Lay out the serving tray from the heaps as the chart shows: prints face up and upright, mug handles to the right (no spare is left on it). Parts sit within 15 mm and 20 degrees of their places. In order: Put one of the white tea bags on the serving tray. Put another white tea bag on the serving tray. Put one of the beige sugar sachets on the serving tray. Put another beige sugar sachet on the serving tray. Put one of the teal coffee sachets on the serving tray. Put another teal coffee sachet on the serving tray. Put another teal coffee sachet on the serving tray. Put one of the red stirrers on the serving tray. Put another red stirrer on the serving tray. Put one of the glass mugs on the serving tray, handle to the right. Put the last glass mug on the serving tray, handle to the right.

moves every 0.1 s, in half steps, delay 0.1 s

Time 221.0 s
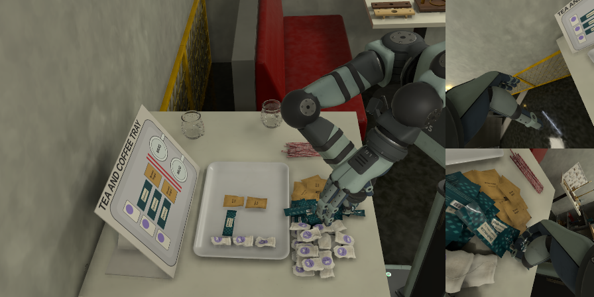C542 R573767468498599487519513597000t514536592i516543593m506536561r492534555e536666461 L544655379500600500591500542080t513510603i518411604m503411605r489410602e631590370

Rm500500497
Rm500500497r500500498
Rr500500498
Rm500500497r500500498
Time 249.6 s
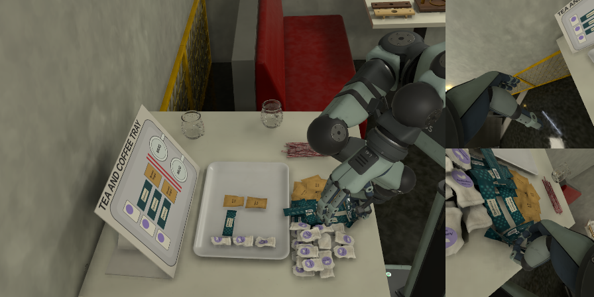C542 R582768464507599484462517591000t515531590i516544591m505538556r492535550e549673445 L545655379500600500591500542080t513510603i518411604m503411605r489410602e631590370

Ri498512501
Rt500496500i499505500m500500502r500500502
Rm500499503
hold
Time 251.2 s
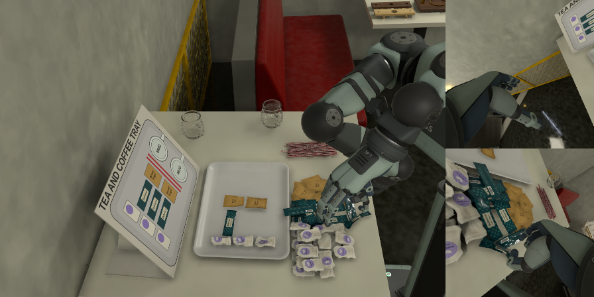C542 R579759465507599484462517591013t514521591i514558592m505536563r492534555e546665447 L545655379500600500591500542080t513510603i518411604m503411605r489410602e631590370

hold
hold
hold
hold
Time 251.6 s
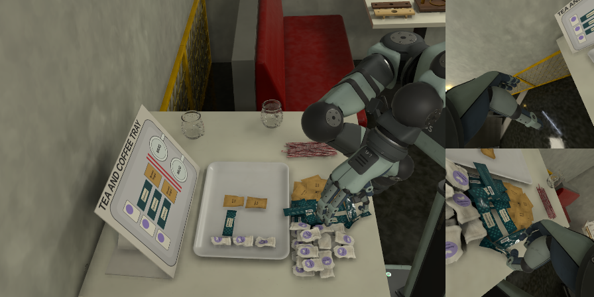C542 R579759465507599484462517591013t514521591i514558592m505536563r492534555e546665447 L545655379500600500591500542080t513510603i518411604m503411605r489410602e631590370

hold
hold
hold
hold
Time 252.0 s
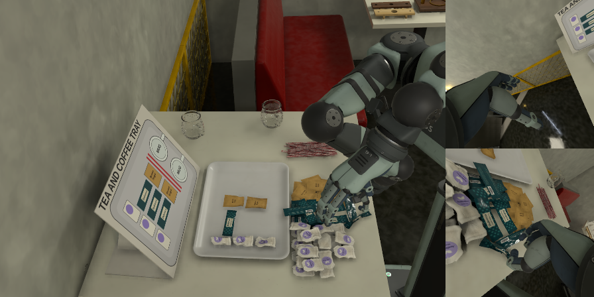C542 R579759465507599484462517591013t514521591i514558592m505536563r492534555e546665447 L545655379500600500591500542080t513510603i518411604m503411605r489410602e631590370

hold
hold
hold
hold
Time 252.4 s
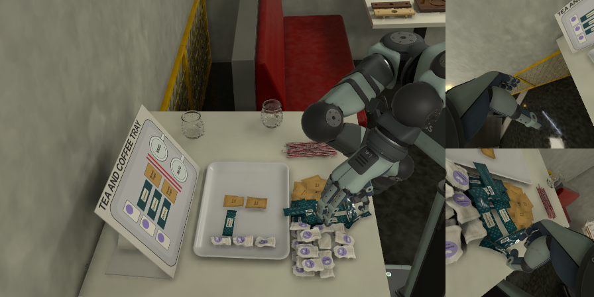C542 R579759465507599484462517591013t514521591i514558592m505536563r492534555e546665447 L545655379500600500591500542080t513510603i518411604m503411605r489410602e631590370

hold
hold
hold
hold
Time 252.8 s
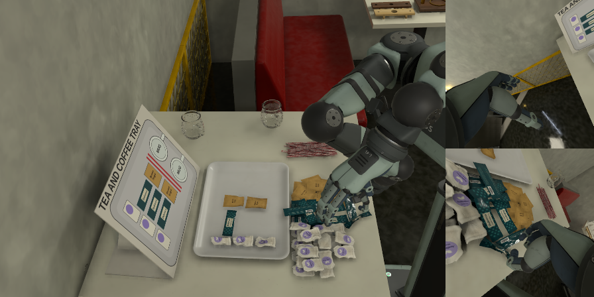C542 R579759465507599484462517591013t514521591i514558592m505536563r492534555e546665447 L545655379500600500591500542080t513510603i518411604m503411605r489410602e631590370

hold
hold
hold
hold
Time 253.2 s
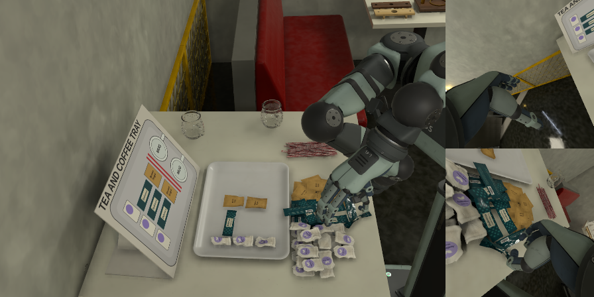C542 R579759465507599484462517591013t514521591i514558592m505536563r492534555e546665447 L545655379500600500591500542080t513510603i518411604m503411605r489410602e631590370

hold
hold
hold
hold
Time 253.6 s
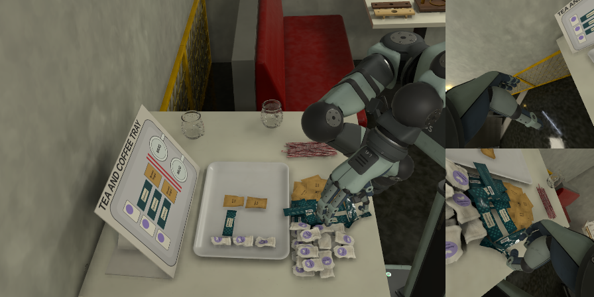C542 R579759465507599484462517591013t514521591i514558592m505536563r492534555e546665447 L545655379500600500591500542080t513510603i518411604m503411605r489410602e631590370

hold
hold
hold
hold
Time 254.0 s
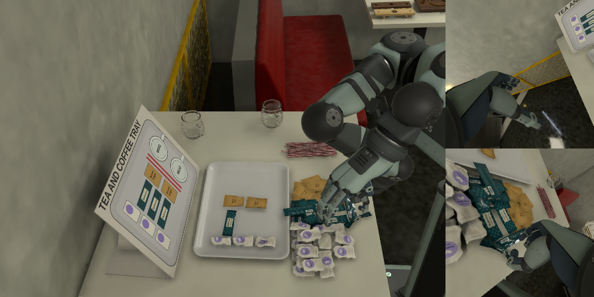C542 R579759465507599484462517591013t514521591i514558592m505536563r492534555e546665447 L545655379500600500591500542080t513510603i518411604m503411605r489410602e631590370

hold
hold
hold
hold
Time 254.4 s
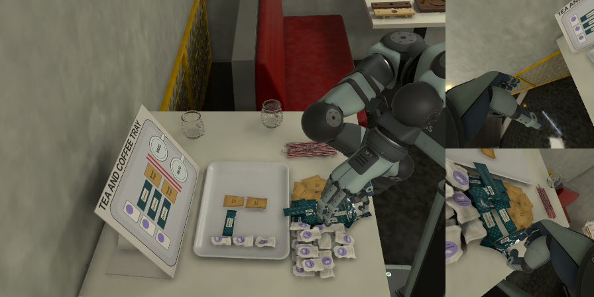C542 R579759465507599484462517591013t514521591i514558592m505536563r492534555e546665447 L545655379500600500591500542080t513510603i518411604m503411605r489410602e631590370

R487494504499492499500t500501500i500499500
R472490505496482496500
R460488507493472496500
R452486507493468496500
